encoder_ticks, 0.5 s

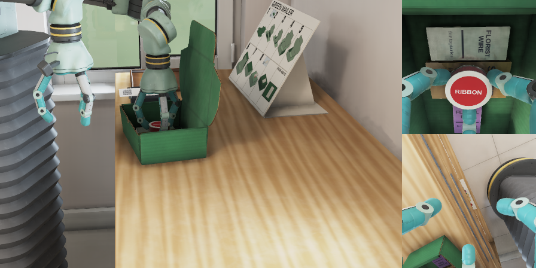R joints 111 48 -112 115 129 -95 -58, 444 -239 950, 0 0 -100, -87 50 0, 74, tips 0 -45 147, 39 23 146, -39 22 147. L joints 79 25 -90 94 -134 104 100, 507 91 822, 0 0 -100, 45 89 0, 48, tips 0 32 146, 29 -16 146, -27 -15 146. Torso joints 325. Base. Camera 1042 -1345 1355, -27 90 -34, 96 28 0
3315,2597,778,3360,3515,971,1385,74,0,-45,147,39,23,146,-39,22,147,2944,2329,1029,3119,528,3233,3186,48,0,32,146,29,-16,146,-27,-15,146,325,0,0,2048

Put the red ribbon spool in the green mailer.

3315,2598,778,3360,3515,971,1385,74,0,-45,147,38,23,146,-40,22,147,2933,2328,1027,3110,523,3223,3186,34,0,23,143,16,-8,141,-16,-10,142,325,0,0,2048
